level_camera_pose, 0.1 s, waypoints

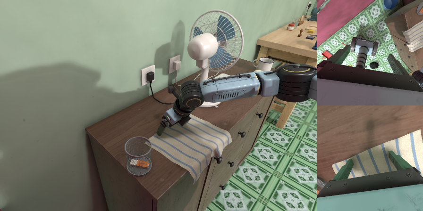R 53 520 589, -28 91 29, 73 0 69, 104. L 206 135 54, 0 100 0, 0 0 100, 110. Camera 1337, 1 58 81, 100 -2 0
R513630397472591529573500569104 L551534264500600500500500600110

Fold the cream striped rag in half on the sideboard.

R502630408458580543572501569104
